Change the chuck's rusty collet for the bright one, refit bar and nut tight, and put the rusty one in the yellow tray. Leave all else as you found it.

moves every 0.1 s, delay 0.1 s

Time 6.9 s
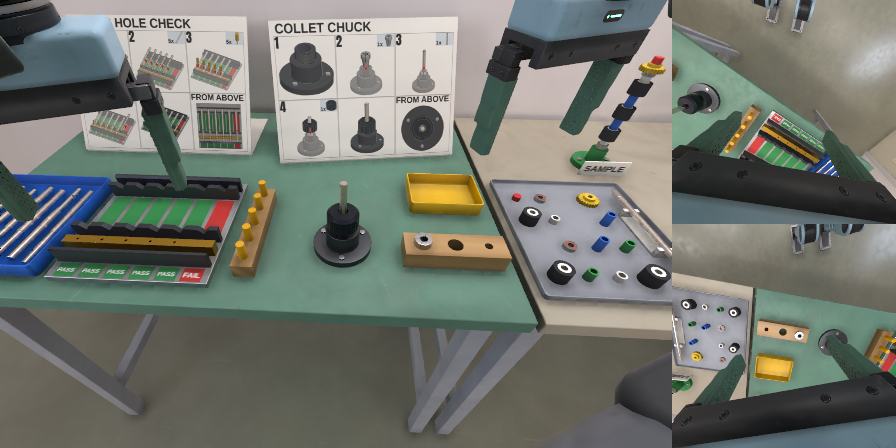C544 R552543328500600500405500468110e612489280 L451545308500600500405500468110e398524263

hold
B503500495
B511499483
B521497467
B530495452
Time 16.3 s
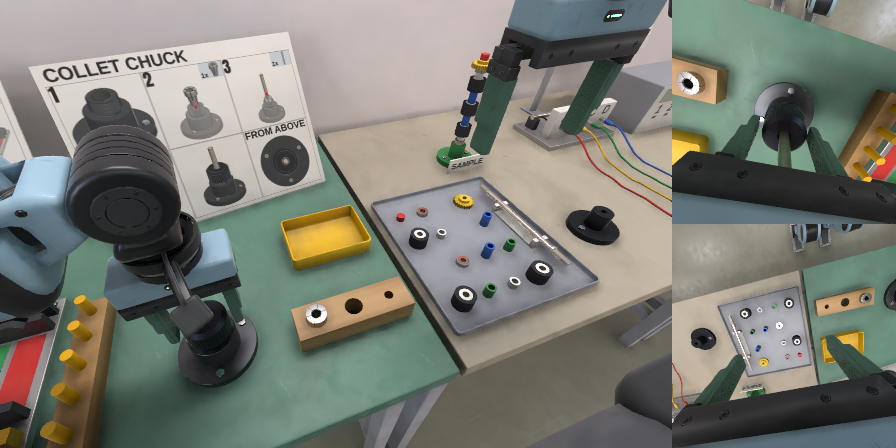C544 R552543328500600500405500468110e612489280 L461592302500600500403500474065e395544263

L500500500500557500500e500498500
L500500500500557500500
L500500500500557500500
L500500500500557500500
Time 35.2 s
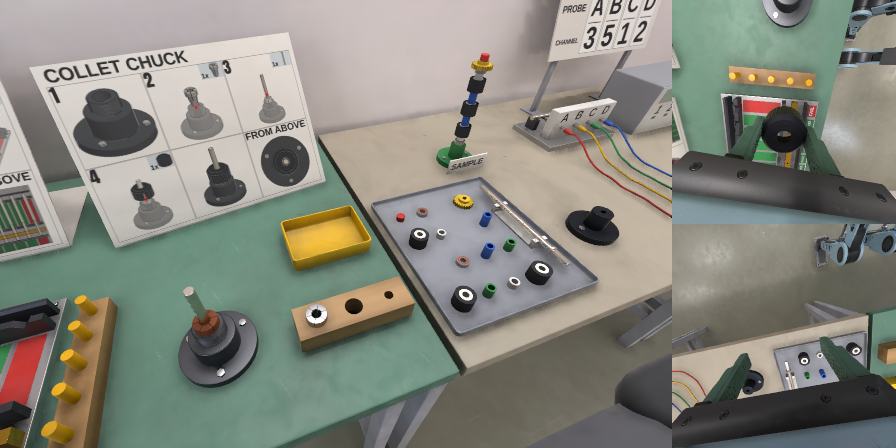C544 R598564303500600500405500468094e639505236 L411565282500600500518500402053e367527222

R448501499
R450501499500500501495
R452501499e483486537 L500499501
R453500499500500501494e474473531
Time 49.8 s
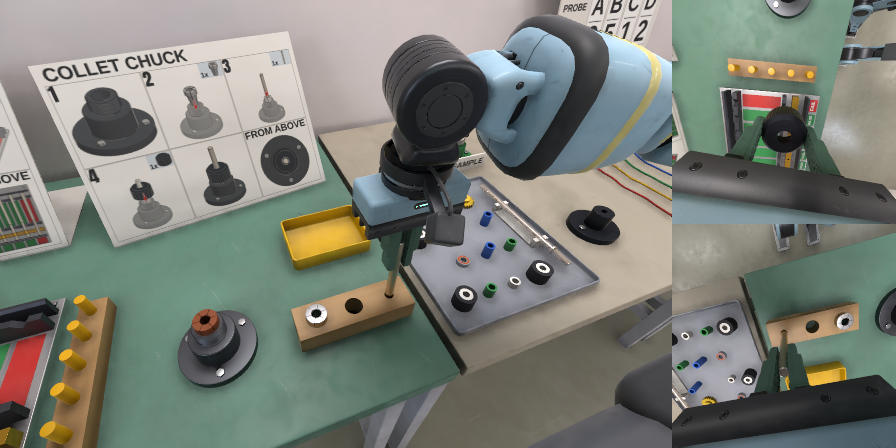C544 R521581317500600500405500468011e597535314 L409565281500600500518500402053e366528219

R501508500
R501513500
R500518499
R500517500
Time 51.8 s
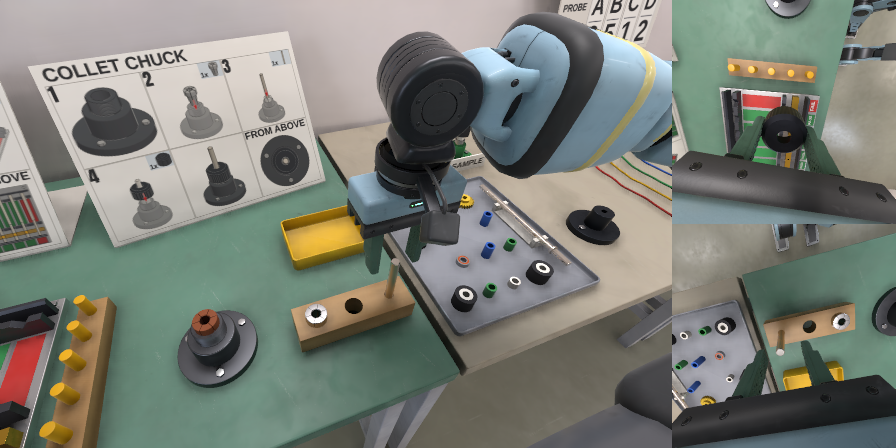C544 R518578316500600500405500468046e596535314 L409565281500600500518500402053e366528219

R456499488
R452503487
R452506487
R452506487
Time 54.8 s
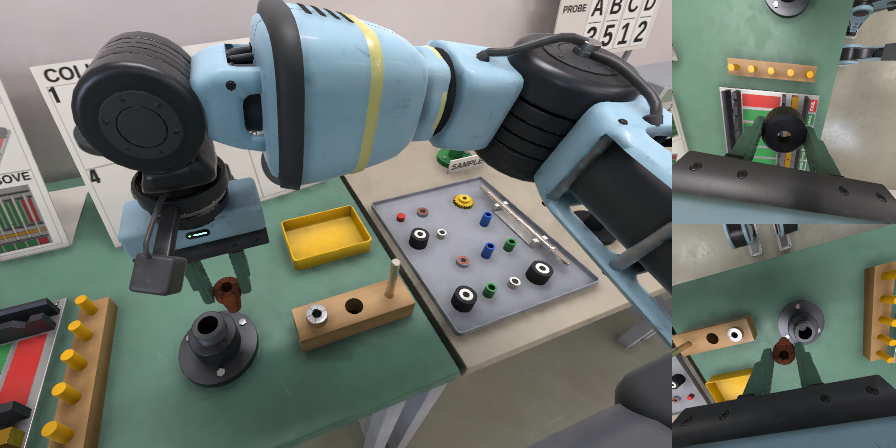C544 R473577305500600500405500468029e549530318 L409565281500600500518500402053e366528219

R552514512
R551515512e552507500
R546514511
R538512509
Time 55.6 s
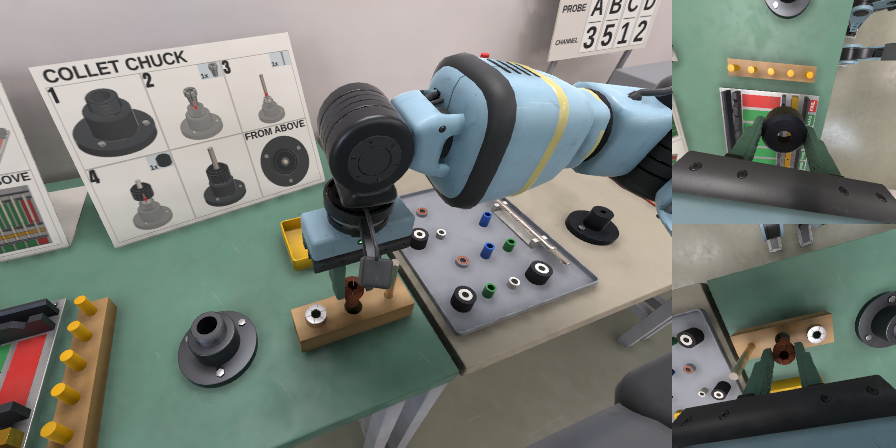C544 R507589312500600500405500468029e584539318 L409565281500600500518500402053e366528219

hold
hold
R499503499
R499505499
R500507500
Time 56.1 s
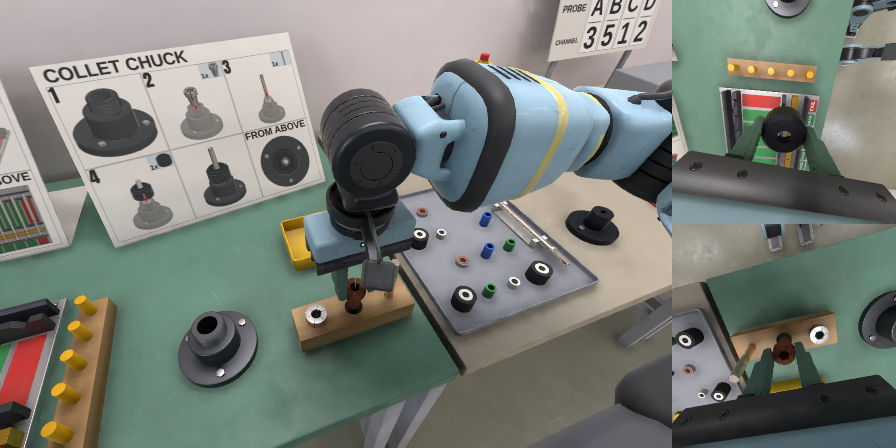C544 R507590312500600500405500468029e584539318 L409565281500600500518500402053e366528219

R500508500
R500512500
R500516500
R500515500
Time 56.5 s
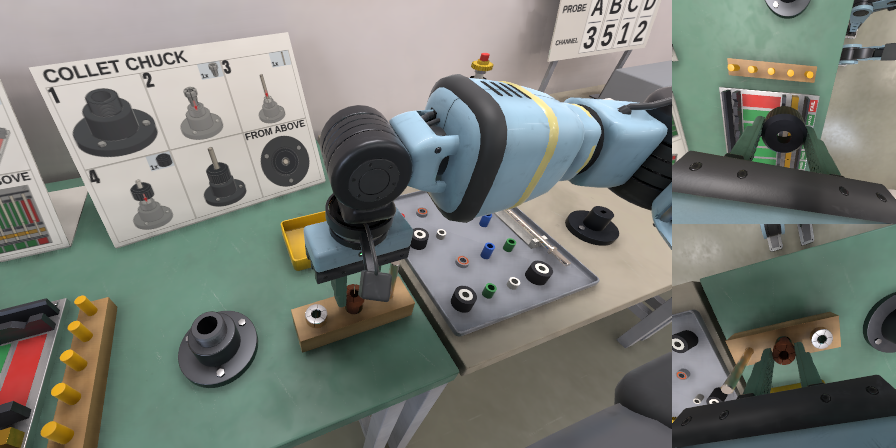C544 R507594312500600500405500468029e584541318 L409565281500600500518500402053e366528219

R501511501
hold
R500502500
hold
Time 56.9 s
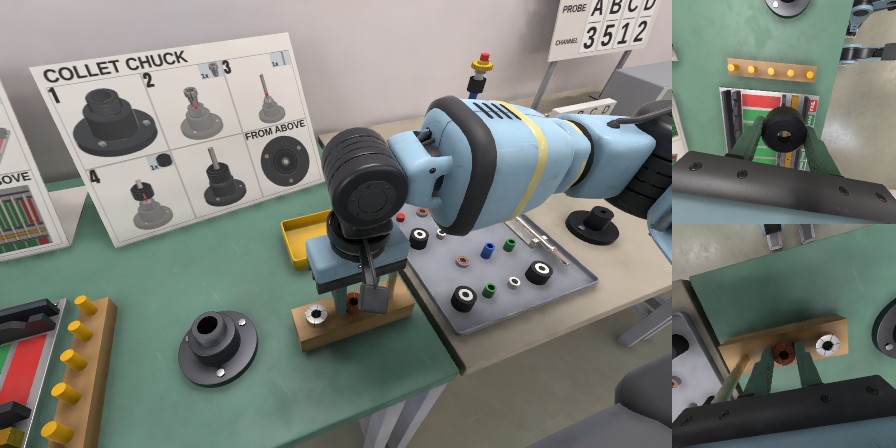C544 R507599313500600500405500468029e584544318 L409565281500600500518500402053e366528220

hold
R500500500
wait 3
R500500500500500500515
R500501500500500500509
hold
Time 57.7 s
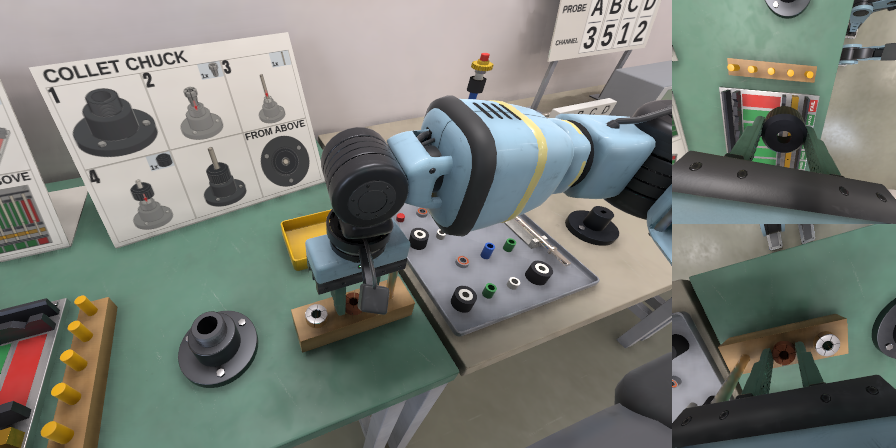C544 R507599313500600500405500468038e584544318 L409565281500600500518500402053e366528219

hold
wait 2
R500496499500500500504
R499489499
R494484498
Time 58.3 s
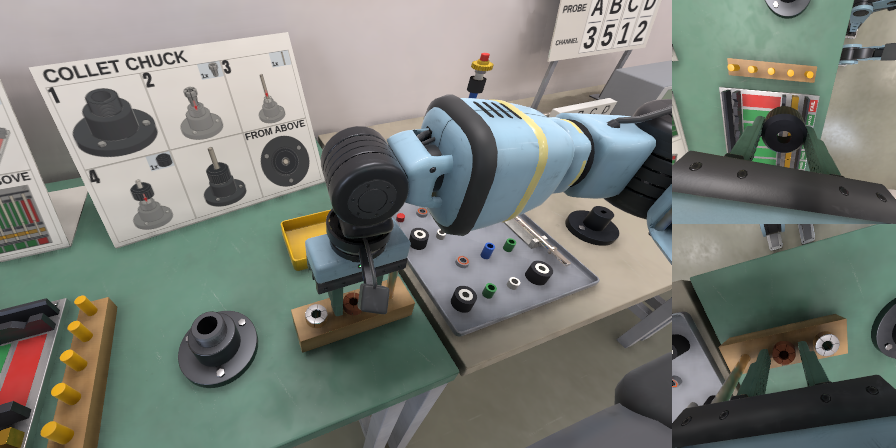C544 R507598312500600500405500468042e584544318 L409565281500600500518500402053e366528219

R484484494
R476489491
R474498491
R478504492
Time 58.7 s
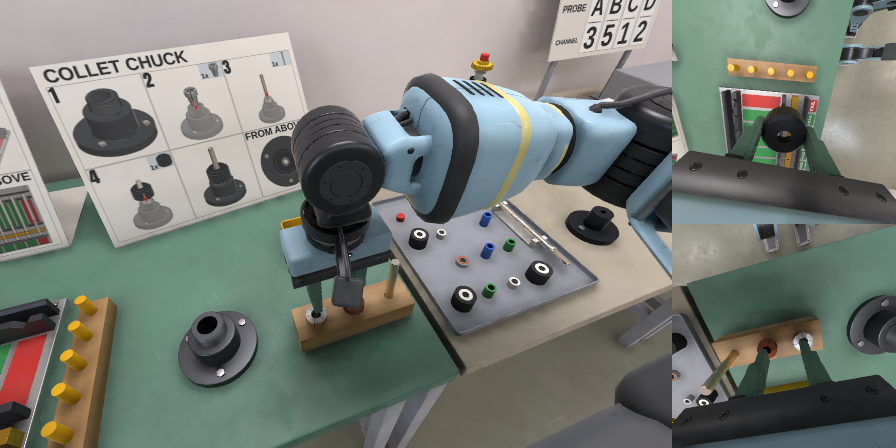C544 R500592310500600500405500468042e578541320 L409565281500600500518500402053e366528219

R487507495
R494505498
R497503499
hold
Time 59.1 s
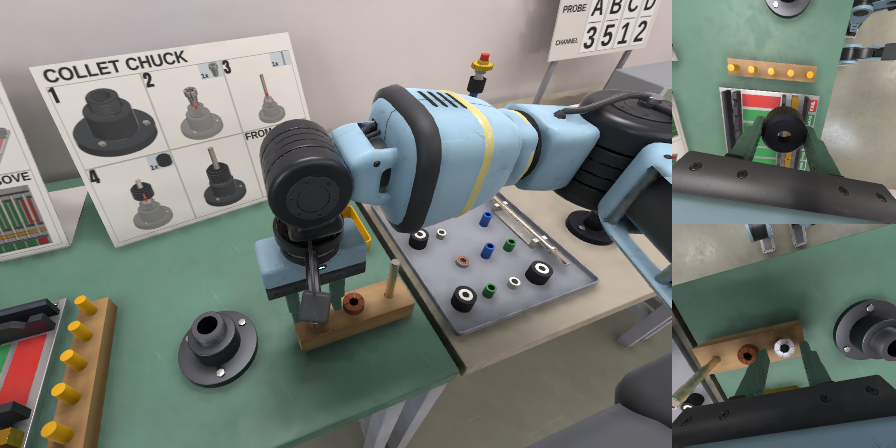C544 R495594308500600500405500468042e570542320 L409565281500600500518500402053e366528219

R500500500
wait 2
R501505500500500500503
R501510500500500500497
R501510500
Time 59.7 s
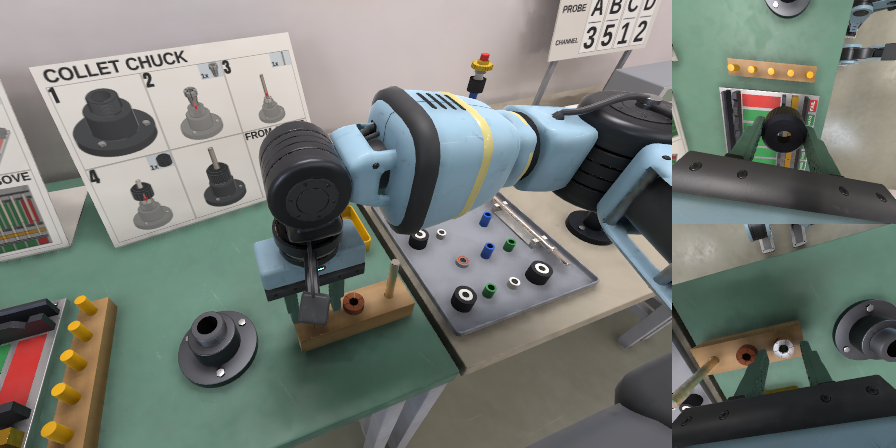C544 R494595308500600500405500468045e570543320 L409565281500600500518500402053e366528219

R500508500e501500500
hold
R500501500
hold
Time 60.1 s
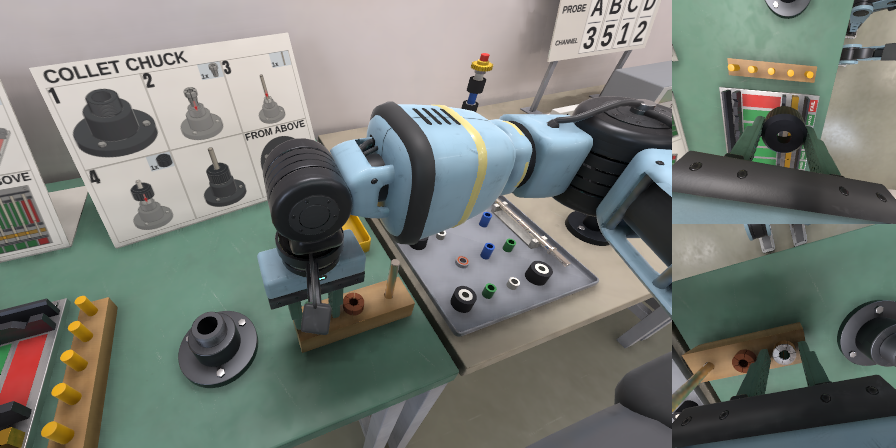C544 R495599308500600500405500468039e571544320 L409565281500600500518500402053e366528219

R500500499500500500461
hold
R500500500
hold
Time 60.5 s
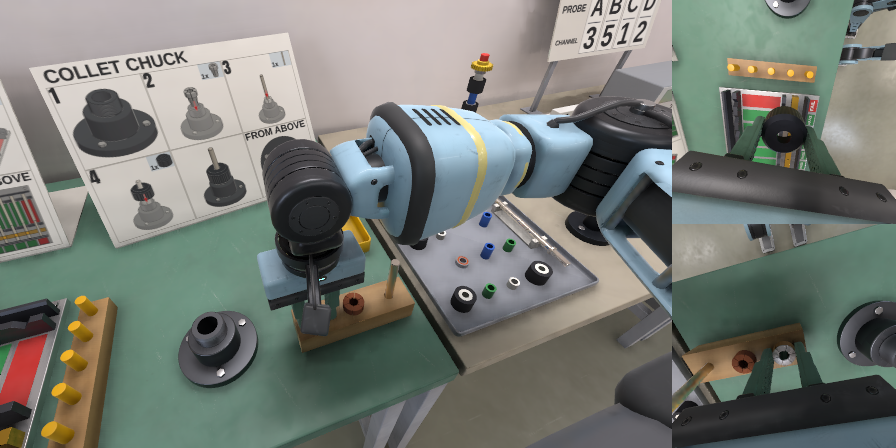C544 R495599308500600500405500468029e570544320 L409565281500600500518500402053e366528219

R500494500
R500482500
R497470499
R493462498
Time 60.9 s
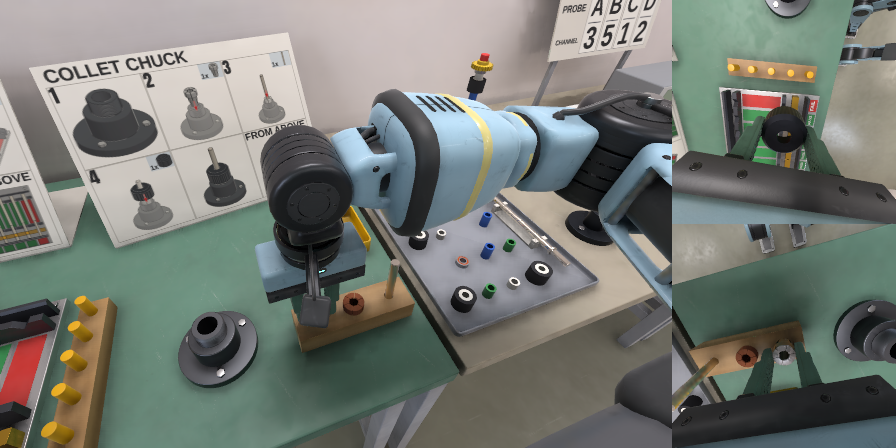C544 R494594308500600500405500468029e571542320 L409565281500600500518500402053e366528219

R481464496
R465474493
R453485490e454488496
R448491490e448490492
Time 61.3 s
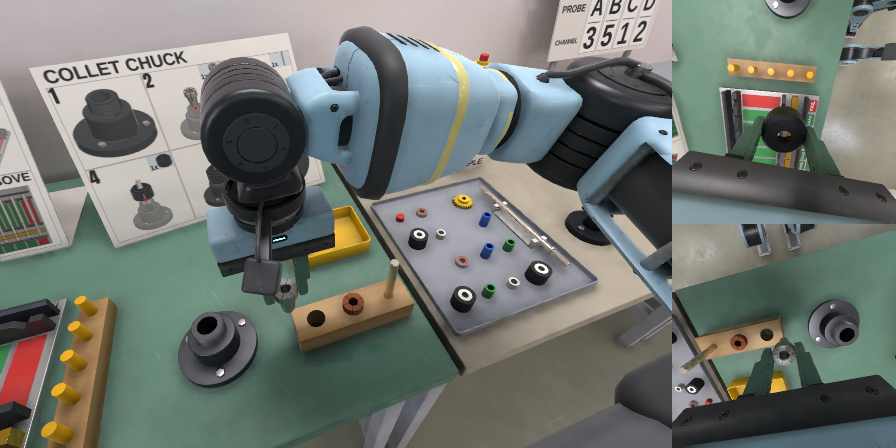C544 R483581306501600499405500468029e561535320 L409565281500600500518500402053e366528219

R451495491e453494490
R457499491e459499489
R468503494e472500491
R483509497
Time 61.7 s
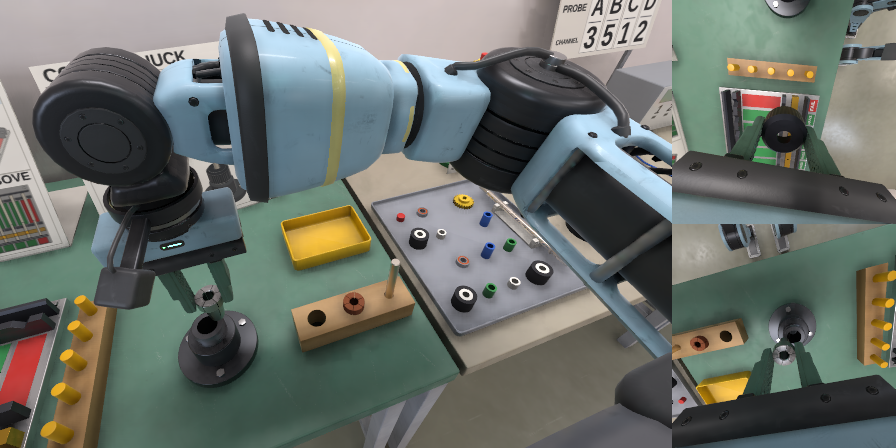C544 R463579302501600499405501468029e540532316 L409565281500600500518500402053e366528219

R494510499
hold
hold
hold
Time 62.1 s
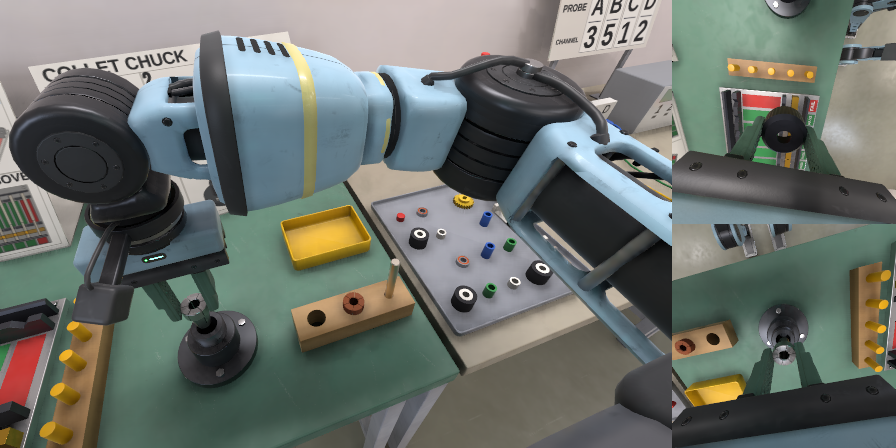C544 R461582302500600500405500468029e536533315 L409565281500600500518500402053e366528219

R501503500
R502506500
R501507500
R500508500
R500512500
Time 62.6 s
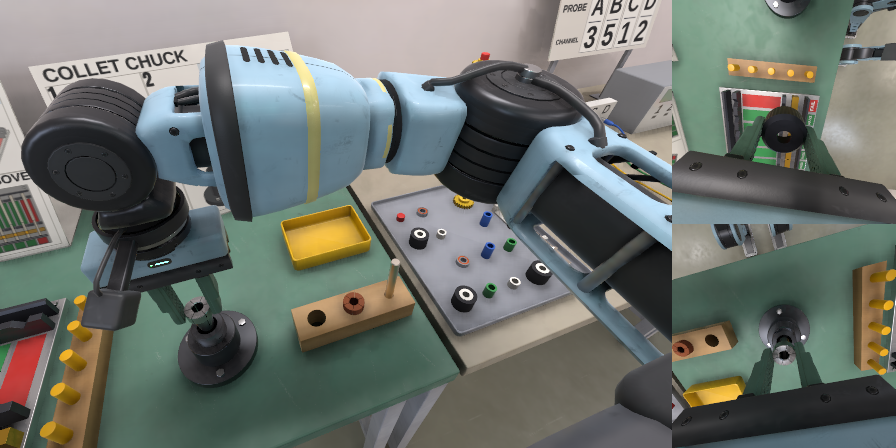C544 R461584302500600500405500468029e536535315 L409565281500600500518500402053e366528219

R501515500
R501514501
R501510500
R500505500
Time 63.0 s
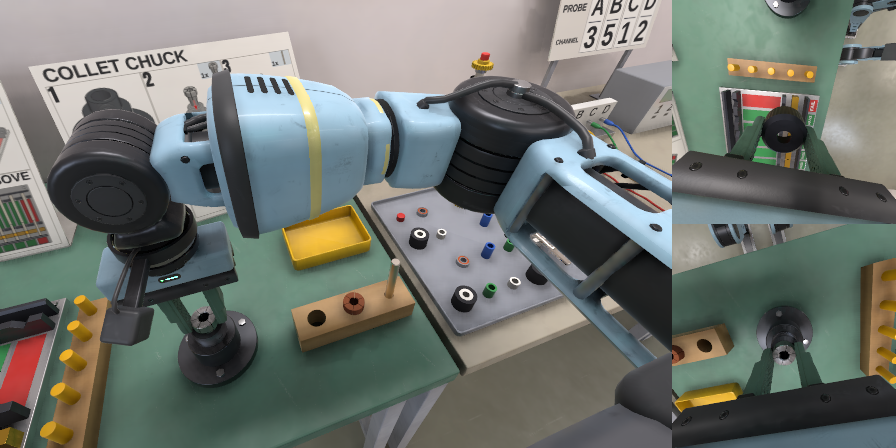C544 R461590302500600500405500468029e537538316 L409565281500600500518500402053e366528219

R500502500
hold
hold
R500501500500500500514
R500501500500500500510
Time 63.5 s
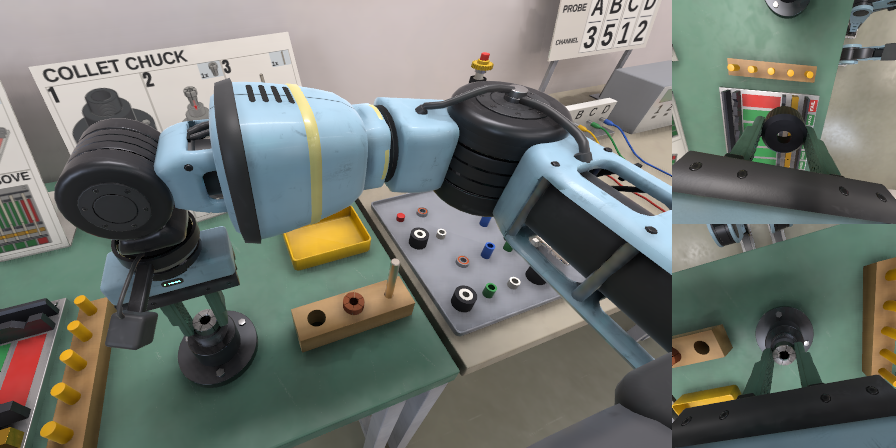C544 R461591302500600500405500468029e537538316 L409565281500600500518500402053e366528219

hold
hold
hold
R500499500
R502493501
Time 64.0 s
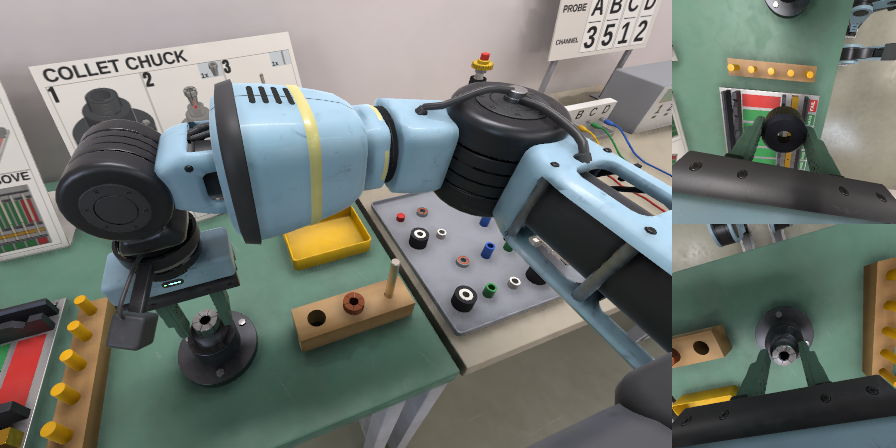C544 R461591302500600500405500468039e537539316 L409565281500600500518500402053e366528219

R506482501
R518479505500500500503
R536484510e537491510
R549490514500500500497e548494511
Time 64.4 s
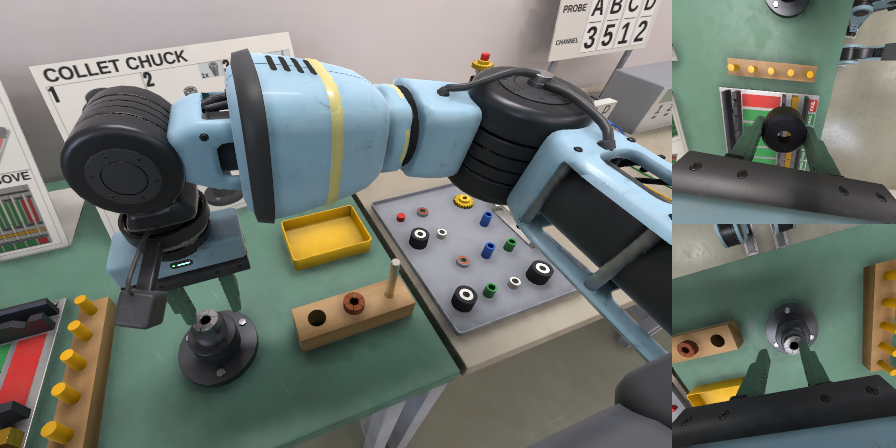C544 R470584304500600500405500468042e545535318 L409565281500600500518500402053e366528219

R553492514e554497509
R554493514e554497505
R555493514
R554493515500500500497
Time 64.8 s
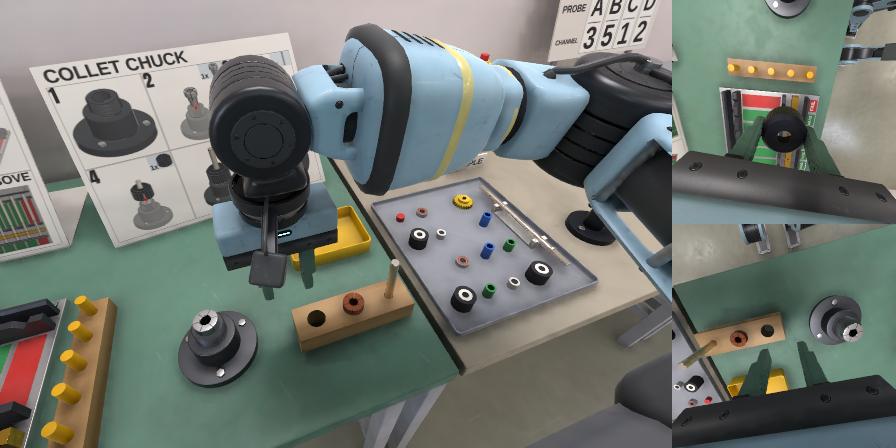C544 R493581310500600500405500468037e569534320 L409565281500600500518500402053e366528219

R554493514
R550493513
R545494512
R535497510
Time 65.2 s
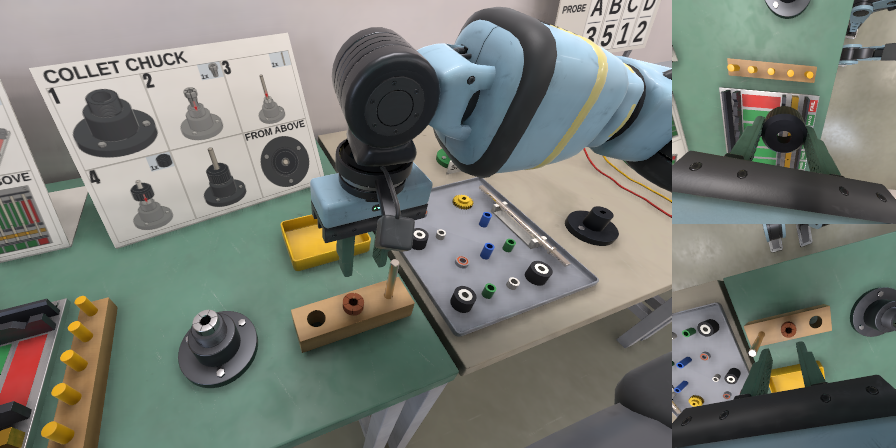C544 R512578315499600500405499468034e586535317 L409565281500600500518500402053e366528219

R523502506e521498492
R512504502e510500496
Re502501499
hold
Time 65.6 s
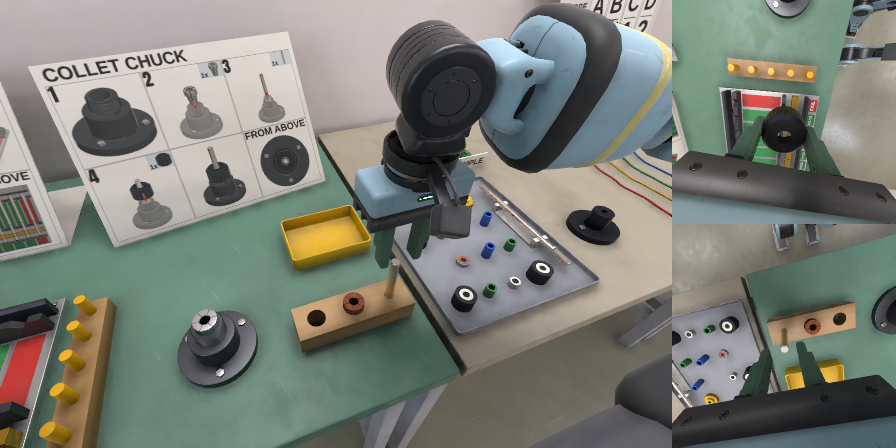C544 R521578316500600500405500468034e597534313 L409564281500600500518500402053e366527219

R500499501
hold
R500505500500500500495
R499512500
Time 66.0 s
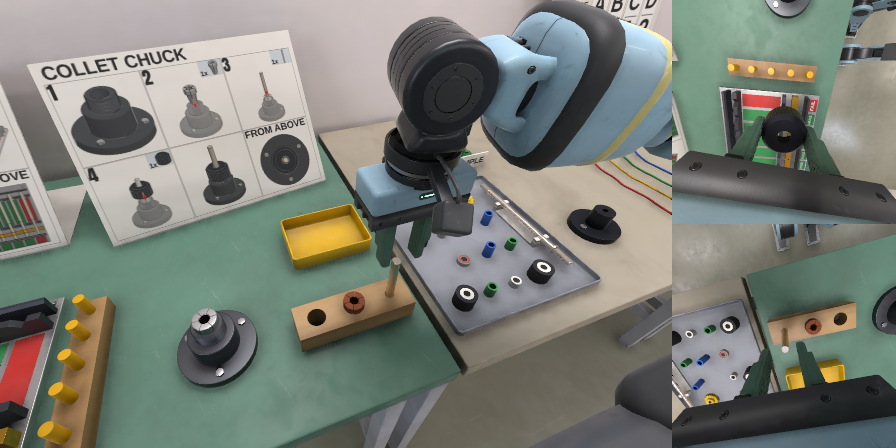C544 R521578317500600500405500468034e597534313 L409564281500600500518500402053e366528219

R499519500500500500489
R500525500
R500524500
R499517500
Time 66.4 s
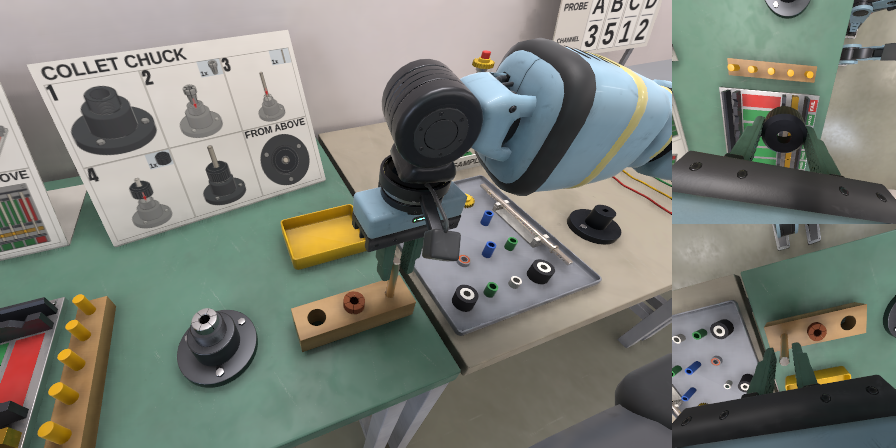C544 R521587317500600500405500468023e597538314 L409564281500600500518500402053e366528219

R500510501
R500504500
R500500500500500500503
R500499500500500500503
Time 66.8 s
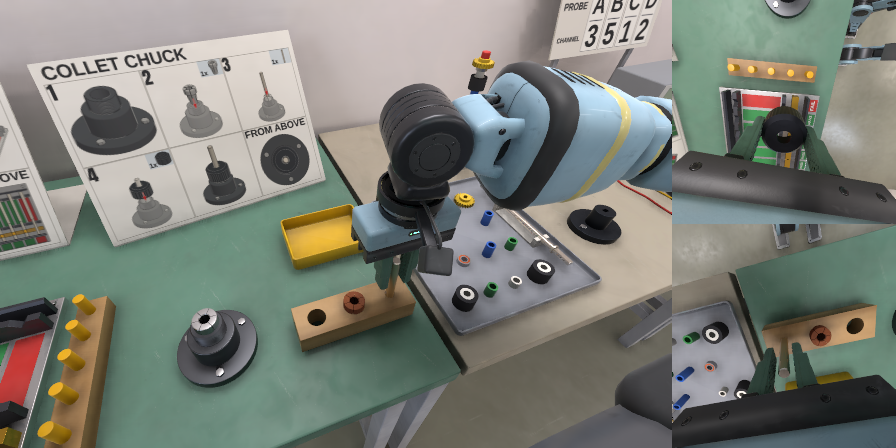C544 R521590317500600500405500468024e598541314 L409564281500600500518500402053e366528219

R500500500500500500474
R500500500
hold
hold
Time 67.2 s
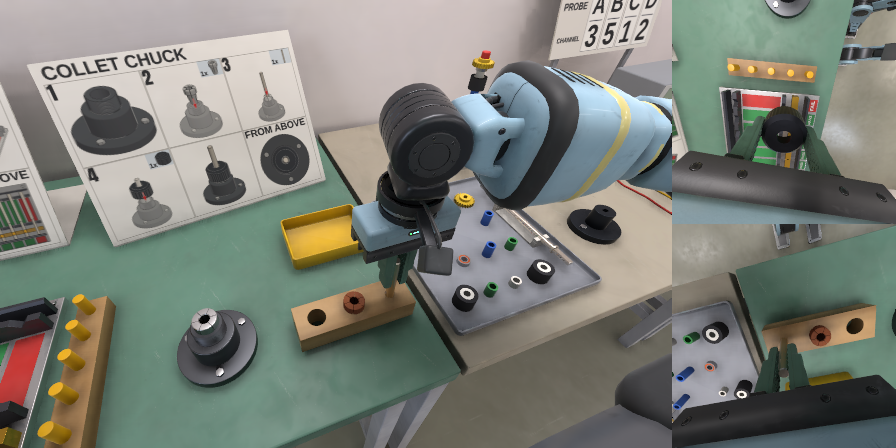C544 R521590317500600500405500468011e598541314 L409564281500600500518500402053e366528219

R500494500
R499484500
R499472500
R498464500e496480500 Le500500500
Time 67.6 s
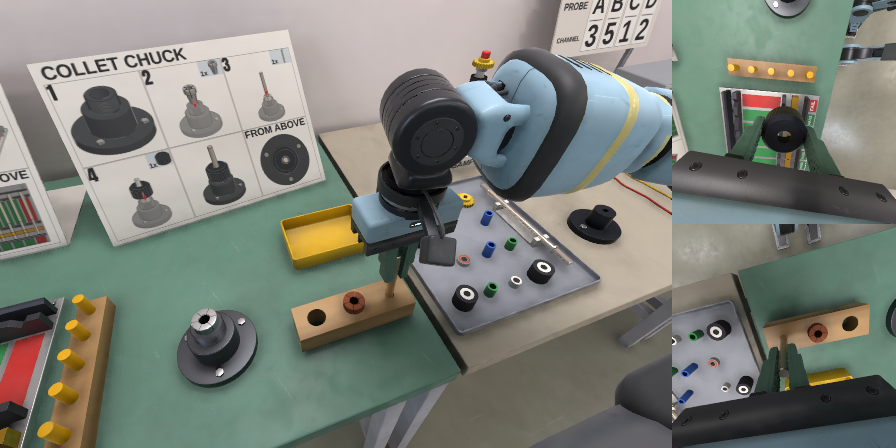C544 R520584317500600500405500468011e597538314 L409564281500600500518500402053e366528219

R490462498
R477467495
R465477491
R456487488
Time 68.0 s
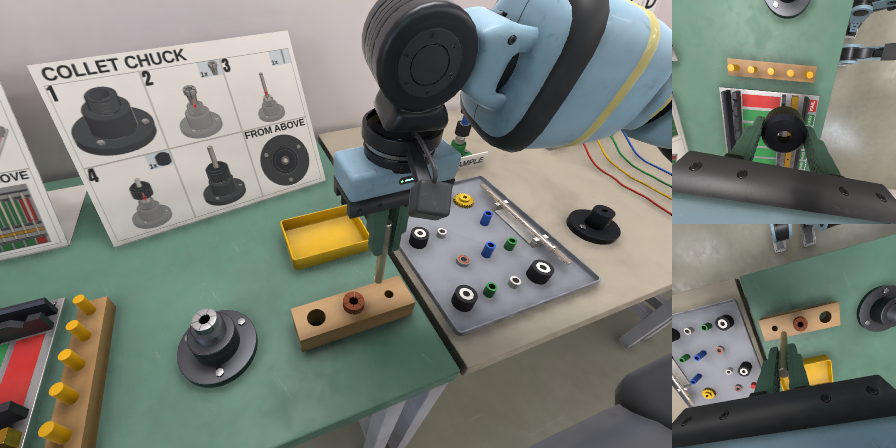C544 R513571316500600500405500468011e591532315 L409564281500600500518500402053e366528219

R453494486e451490507
R451496486e449490504
R451496486e450492501
R450495486e450493498
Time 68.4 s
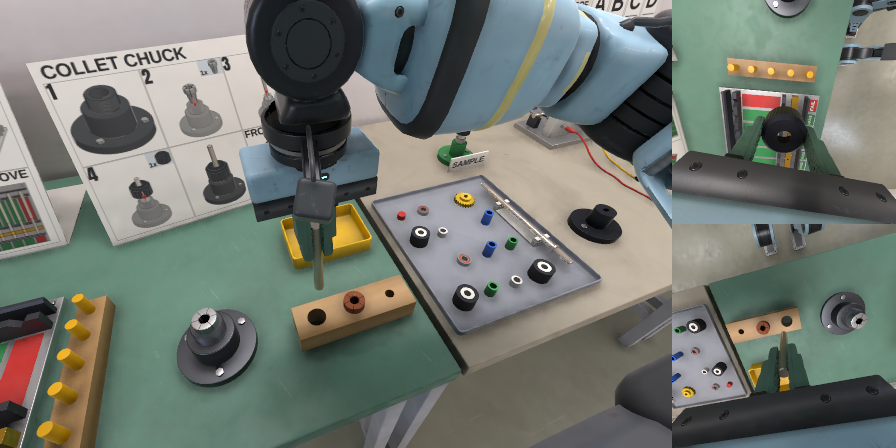C544 R493568310501600500405500468011e571527319 L409564281500600500518500402053e366528219

R451496487e452495495
R451496487e451493491
R454498488
R460500489
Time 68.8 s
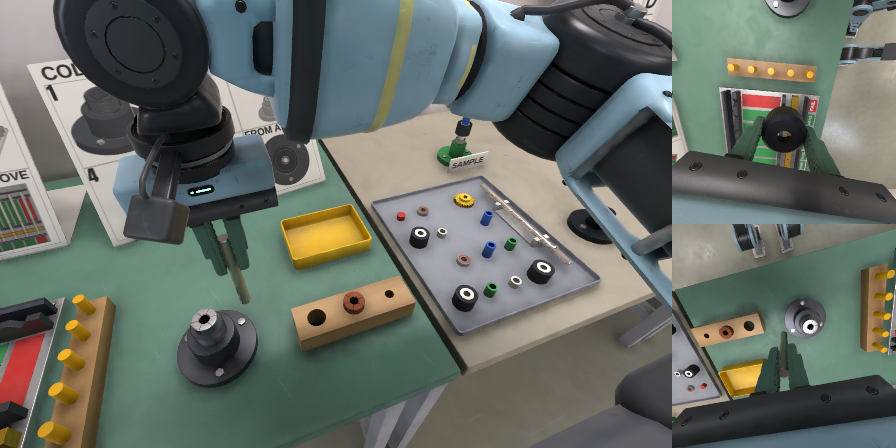C544 R471566305500600500405500468011e549524317 L409564281500600500518500402053e366528219

R472504492
R486508496
R495508499
R499504500
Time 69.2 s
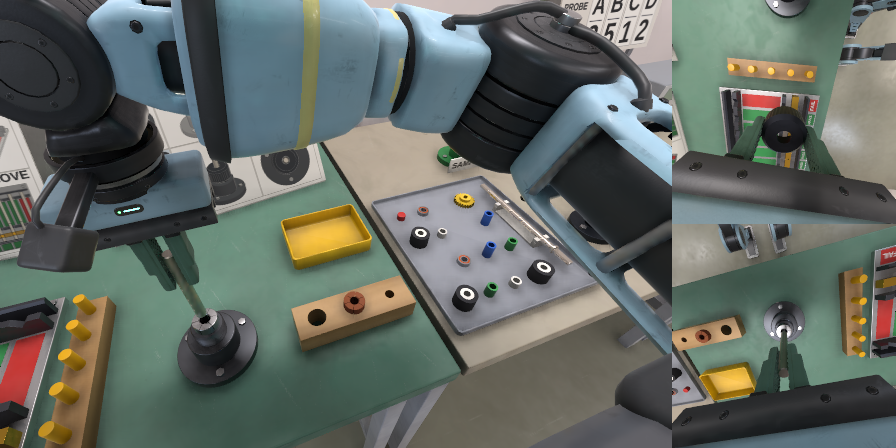C544 R461569302500600500405500468011e536525314 L409564281500600500518500402053e366528219

hold
hold
R501503499
R502506499
R502507499
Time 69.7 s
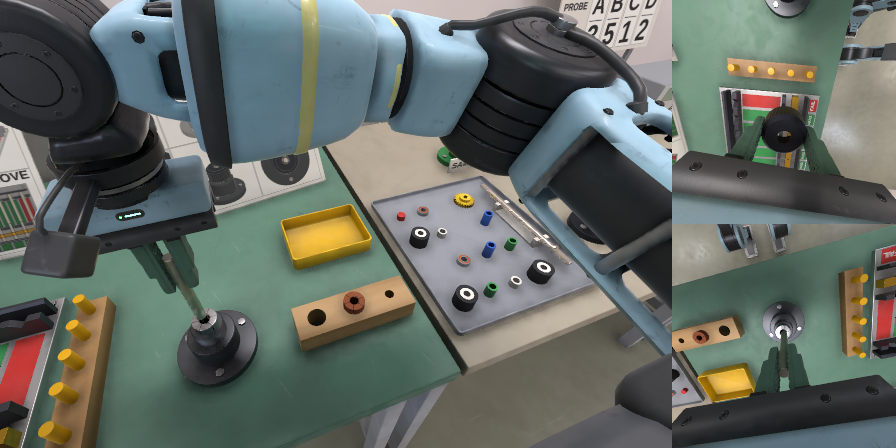C544 R461570302500600500405500468011e537526314 L409564281500600500518500402053e366528219

R501508500
R500513500
R500518500
R500520500
